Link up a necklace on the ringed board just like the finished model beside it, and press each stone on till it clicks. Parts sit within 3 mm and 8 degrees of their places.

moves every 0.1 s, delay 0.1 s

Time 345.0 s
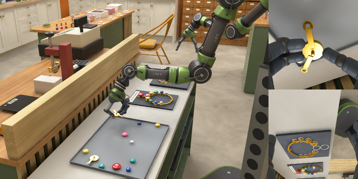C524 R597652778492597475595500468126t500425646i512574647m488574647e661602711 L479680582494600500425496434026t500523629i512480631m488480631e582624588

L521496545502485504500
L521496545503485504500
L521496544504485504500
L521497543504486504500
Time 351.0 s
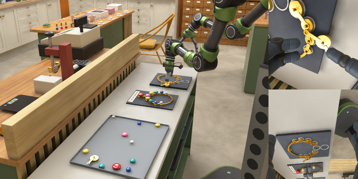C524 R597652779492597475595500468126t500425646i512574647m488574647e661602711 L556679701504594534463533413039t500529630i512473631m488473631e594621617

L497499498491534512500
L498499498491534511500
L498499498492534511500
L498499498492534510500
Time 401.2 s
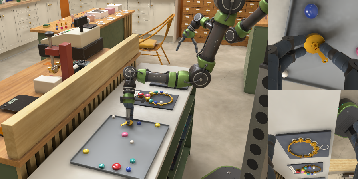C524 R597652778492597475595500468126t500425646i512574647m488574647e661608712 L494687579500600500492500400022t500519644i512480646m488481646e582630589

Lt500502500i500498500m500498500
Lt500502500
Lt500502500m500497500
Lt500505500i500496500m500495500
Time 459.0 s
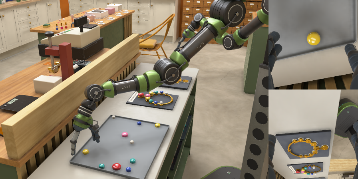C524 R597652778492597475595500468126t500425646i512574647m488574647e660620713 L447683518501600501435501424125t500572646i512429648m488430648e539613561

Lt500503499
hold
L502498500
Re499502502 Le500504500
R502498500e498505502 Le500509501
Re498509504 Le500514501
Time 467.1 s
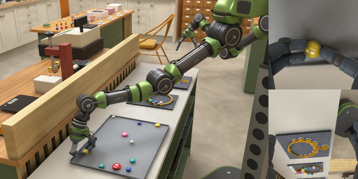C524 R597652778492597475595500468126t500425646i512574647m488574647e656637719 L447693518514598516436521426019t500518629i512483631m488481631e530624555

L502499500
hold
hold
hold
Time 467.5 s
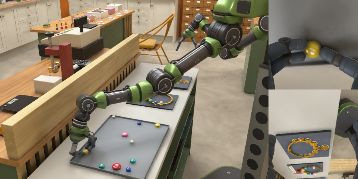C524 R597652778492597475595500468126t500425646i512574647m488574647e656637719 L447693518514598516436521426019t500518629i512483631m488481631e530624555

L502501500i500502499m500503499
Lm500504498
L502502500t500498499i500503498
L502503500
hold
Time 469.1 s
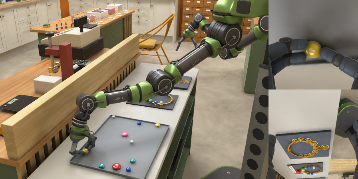C524 R597652778492597475595500468126t500425646i512574647m488574647e656637719 L447692518514598516436521426018t500519629i512484631m488483631e531625555

hold
hold
hold
L502499501
L503499503
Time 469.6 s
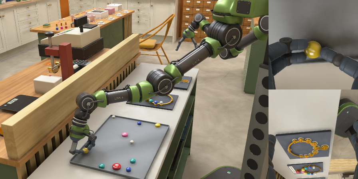C524 R597652778492597475595500468126t500425646i512574647m488574647e656637719 L447691518514598516436521426018t500519630i512484630m488483630e531625555

L504499506i500501499m500502499
L506499509500501500500
L509499515500502500500
L513499520500503500500
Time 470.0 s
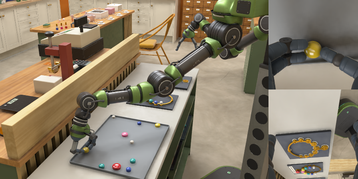C524 R597652778492597475595500468126t500425646i512574647m488574647e656637719 L448691520514598516436521426019t500519630i512484630m488483630e533629557

L517499526500504500500
L519499530500504500500
L521499533500504500500
L521499534500504500500
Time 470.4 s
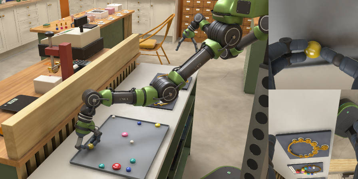C524 R597652778492597475595500468126t500425646i512574647m488574647e656637719 L454691529514598515432521429019t500519630i512484630m488483630e540640563

L522498534500505500500
L523499535501505499500
L523498534501505499500
L522499535501505499500
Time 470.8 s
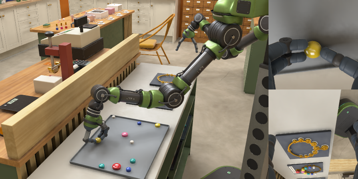C524 R597652778492597475595500468126t500425646i512574647m488574647e656637719 L461691541515598514429521433019t500519630i512484630m488483630e548649570

L521498535500505500500
L521499537500504500500
L521499536500504500500
L521499536501504499500
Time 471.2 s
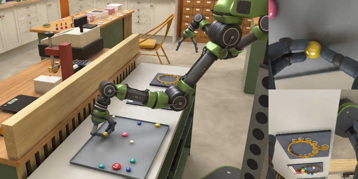C524 R597652778492597475595500468126t500425646i512574647m488574647e656637719 L468691554516598513425520437019t500519630i512484630m488483630e555656576

L521499535501505499500
L522499536501505499500
L523500536500505500500
L522500534500504500500
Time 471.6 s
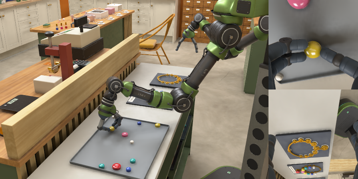C524 R597652778492597475595500468126t500425646i512574647m488574647e656637719 L475691566517598512422521442019t500519630i512484630m488483630e562660581

L520500531500504500500
L517499527
L514499521501503500500
L510499515
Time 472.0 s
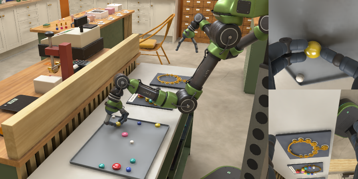C524 R597652778492597475595500468126t500425646i512574647m488574647e656637719 L481691577517598511419521445019t500519630i512484630m488483630e567663585

L507499509
L504499505
L502499502
hold
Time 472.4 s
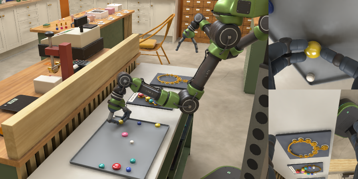C524 R597652778492597475595500468126t500425646i512574647m488574647e656637719 L483691580517598512418521446019t500519630i512484630m488483630e569664586

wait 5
L500499499
hold
hold
hold
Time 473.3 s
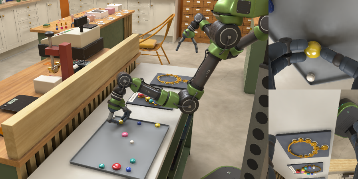C524 R597652778492597475595500468126t500425646i512574647m488574647e656637719 L483691580518598512418521446019t500519630i512484630m488483630e568664586

hold
R501500500 L502497500
Re501495498 L502492500e500492501
Re502491497 L501486500e500486501
R502500499e503487495 L501481500e499480501
Re503486495 L501480499e499479501
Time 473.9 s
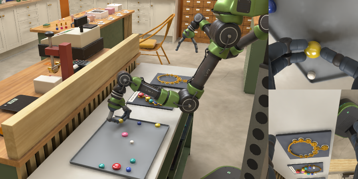C524 R597652778492597475595500468126t500425646i512574647m488574647e657635718 L483687580517598512418521446019t500519630i512484630m488483630e569660586

Re503486495 L501479499e499479501
R501499500e502486496 L501481499e499481501
Re501489497 L501484500e499485501
L501490500e499490501
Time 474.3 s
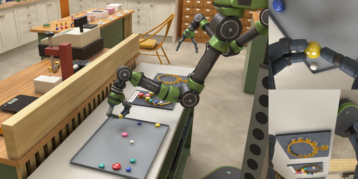C524 R597652778492597475595500468126t500425646i512574647m488574647e658630717 L483681580517598512418521446019t500519630i512484630m488483630e569654586

hold
hold
hold
L502499500500501500500
L503499502
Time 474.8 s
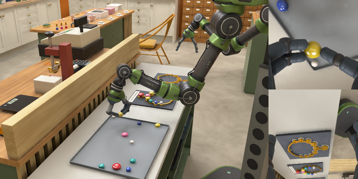C524 R597652778492597475595500468126t500425646i512574647m488574647e658630716 L483680580518598512418521446019t500519630i512484630m488483630e569652586

L505499505499502500500
L508498508499502501500
L512498513499503501500
L515498519500505501500
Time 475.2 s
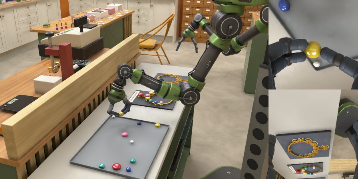C524 R597652778492597475595500468126t500425646i512574647m488574647e658630716 L485680582517598511417520448019t500519630i512484630m488483630e571653587

L520498525500506501500
L523498528500507501500
L525498531499508501500
L525498532499509502500
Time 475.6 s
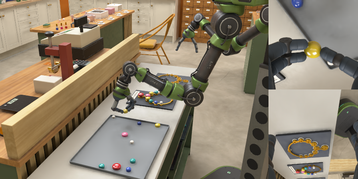C524 R597652778492597475595500468126t500425646i512574647m488574647e658630716 L491680591517598509413519454018t500519630i512484630m488483630e577656589

L525498532499509502500
L526499532500508501500
L526498532500508501500
L525498533500509501500
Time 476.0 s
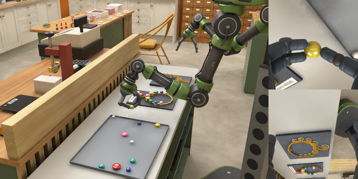C524 R597652779492597475595500468126t500425646i512574647m488574647e658630716 L500679602515599506409516463018t500519630i512484630m488483630e585658591

L525498534500509502500
L525498534500509502500
L526499533500508501500
L526499533500508500500
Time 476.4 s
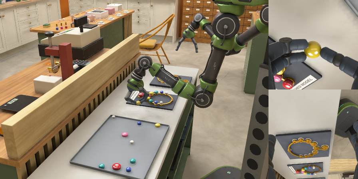C524 R597652779492597475595500468126t500425646i512574647m488574647e658630716 L508679614514599503405514473018t500519630i512484630m488483630e592659592

R501499499 L525499533501508500500
L524500533501509500500
L524500532501508500500t500497499i500500501
L524500533500508500500
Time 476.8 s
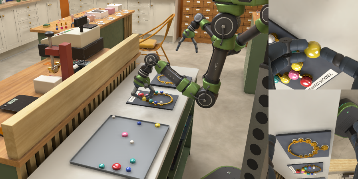C524 R597652779492597475595500468126t500425646i512574647m488574647e658630716 L516679625514599502402514483018t500519629i512484630m488483630e596659592

L524499533500508500500
L525500533500509500500
L525501532501508499500
L525501532501508499500
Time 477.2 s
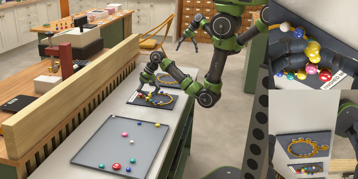C524 R597652779492597475595500468126t500425646i512574647m488574647e658630716 L525679637513599500401513492018t500518629i512483631m488482631e598660593

L525500533501508499500t500498499i500502498
L524500533500509500500i500502499m500501500
L500499498500500500500t500498501i500504500m500502501
Lt500496501i500504501m500504501
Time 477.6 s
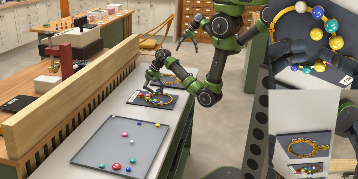C524 R597652779492597475595500468126t500425646i512574647m488574647e658630716 L533679648514599499401514502013t500515628i512485630m488485630e598660594

Li500504500m500504501
Lt500495500i500505500m500505500
Lt500495500i500505500m500505500
Lt500495500i500505500m500505500
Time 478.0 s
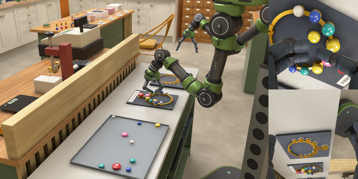C524 R597652778492597475595500468126t500425646i512574647m488574647e658630716 L530679644514599500401514498005t500511629i512490631m488489631e598660593

Lt500500501i500499500m500499500
L500500499t500508500i500492500m500493500
L500500499500499501500t500504500i500497500m500498500
L501502499500498503500t500508500i500492500m500493500
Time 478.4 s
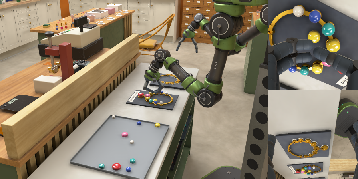C524 R597652779492597475595500468126t500425646i512574647m488574647e658630716 L530679644514599500401514498007t500512630i512489631m488488631e598660593

L502504500500497505500t500507500i500493500m500493500
L503507500500497507500
L503508500500496509500
L502510499500495510500
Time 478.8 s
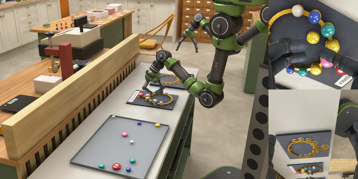C524 R597652779492597475595500468126t500425646i512574647m488574647e658630716 L530681644508600500400508495021t500520630i512482631m488482631e602660591

L502510499499495510500
L502510499499495509500
L502509499499495509500
L502509499499496509500
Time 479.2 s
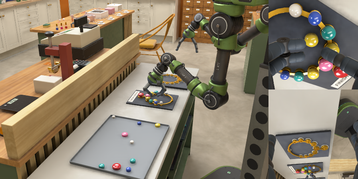C524 R597652778492597475595500468126t500425646i512574647m488574647e658630716 L530685644496600499401496489022t500520630i512481631m488481631e606660587

L502508499499496509500
L501506500500497507500
L501504500500498504500
L500502500500499502500
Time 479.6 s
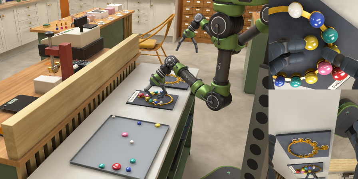C524 R597652779492597475595500468126t500425646i512574647m488574647e658630716 L531687644487599498402486484022t500520630i512481631m488481631e608660584

hold
hold
hold
L501500499
L503501499
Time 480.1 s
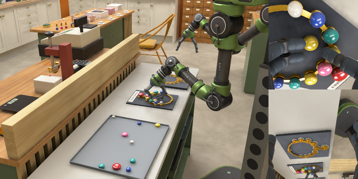C524 R597652779492597475595500468126t500425646i512574647m488574647e658630716 L530688644486599497402486484022t500520630i512481631m488481631e608660584

L504503499
L504505499
L502506499
L501506499
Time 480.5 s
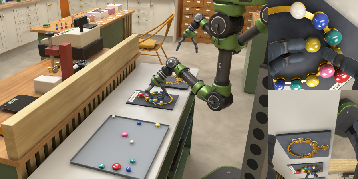C524 R597652779492597475595500468126t500425646i512574647m488574647e658630716 L531689644486599497402486484022t500520630i512481631m488481631e609660583

L500505499
L500505499
hold
L502502499
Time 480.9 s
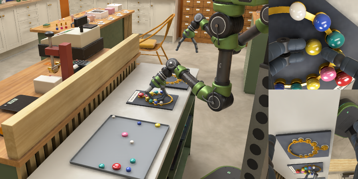C524 R597652779492597475595500468126t500425646i512574647m488574647e658630716 L531691644486599497402486484022t500520630i512481631m488481631e609660583

L504501500
L506500500
L507500501
L507500502500502500500
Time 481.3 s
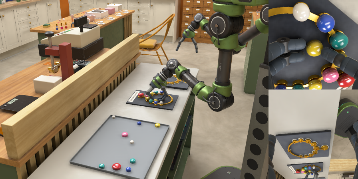C524 R597652779492597475595500468126t500425646i512574647m488574647e658630716 L533692644486599497402486484023t500520630i512481631m488481631e609660582

L507500503500505500500
L507500503500508500500
L507500502500509500500
L507499502500510500500
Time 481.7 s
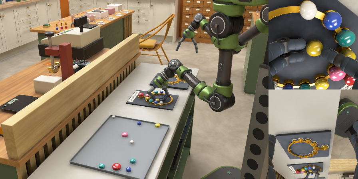C524 R597652779492597475595500468126t500425646i512574647m488574647e658630716 L535692646486599498401486493023t500520630i512481631m488481631e611660580

L507499502500510500500
L506499502500510500500
L506499502500509500500
L506499502501509500500
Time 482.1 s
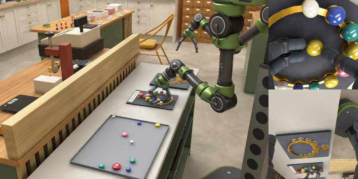C524 R597652779492597475595500468126t500425646i512574647m488574647e658630716 L537692647486599500401486503023t500520630i512481631m488481631e612659578

L506499503501509500500
L505500502500508500500
L505500502500507500500
L504500501
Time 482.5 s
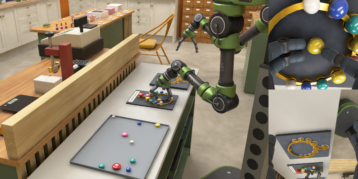C524 R597652779492597475595500468126t500425646i512574647m488574647e658630716 L539692648486599501402486514023t500520630i512481631m488481631e613659576

hold
L501500500
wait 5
L500500499
hold
hold
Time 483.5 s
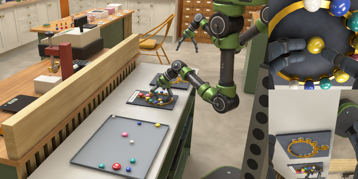C524 R597652779492597475595500468126t500425646i512574647m488574647e658630716 L539692648486599502402486514023t500520630i512481631m488481631e614659576

Lt500501500
L500500498500502499500t500502500i500498500m500498500
L499499497500504498500
L498499496499506497500
L497499495499506495500
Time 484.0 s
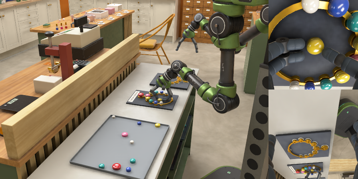C524 R597652779492597475595500468126t500425646i512574647m488574647e658630716 L539692647488599502403488519026t500522630i512479631m488479631e614659576

L497500496499506493500
L497500497499505492500
L498500498498504492500
L499500499498502492500
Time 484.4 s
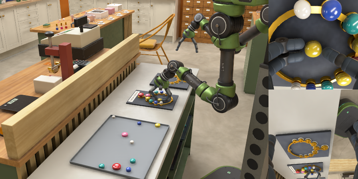C524 R597652779492597475595500468126t500425646i512574647m488574647e658630716 L538692647497600501403497524026t500522630i512479631m488479631e613660579

L500501499498501494500
L500501500
L501501499
L501501499
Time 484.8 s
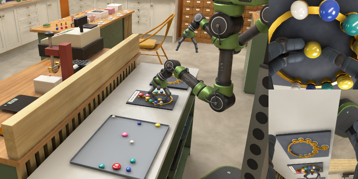C524 R597652779492597475595500468126t500425646i512574647m488574647e658630716 L538693646502600499403502525026t500522630i512479631m488479631e611660582

L500501499
L500501499
L500502499
Lt500501500
L500502499
L500499499
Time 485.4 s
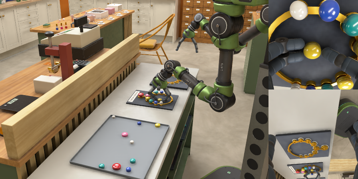C524 R597652779492597475595500468126t500425646i512574647m488574647e658630716 L538693646502600499403502525026t500522629i512479631m488479631e611660581

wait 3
Lt500501501
hold
L501500499
hold
L501501499t500495500i500505500m500505500
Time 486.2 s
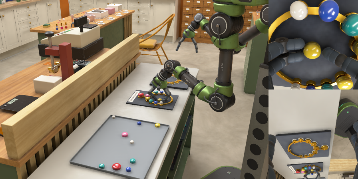C524 R597652779492597475595500468126t500425646i512574647m488574647e658630716 L538693646502600499403502525027t500523630i512479631m488479631e611660581

hold
Lt500495500i500505500m500505500
Lt500501500i500505500m500500499
Lt500499499i500501499m500502499
